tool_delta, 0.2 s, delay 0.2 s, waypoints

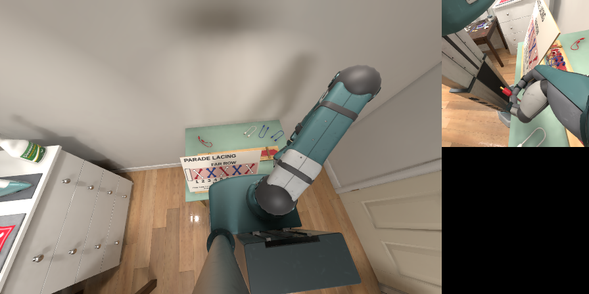R 328 753 239, 17 62 -77, -93 35 7, 0, tips 18 35 106, 20 48 108, 6 45 63. Base. Head -6 63. Camera 965, 0 89 45, 100 0 0

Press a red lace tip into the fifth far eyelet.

R506498443508548553500t500506497i501492494m500500500 B500500500
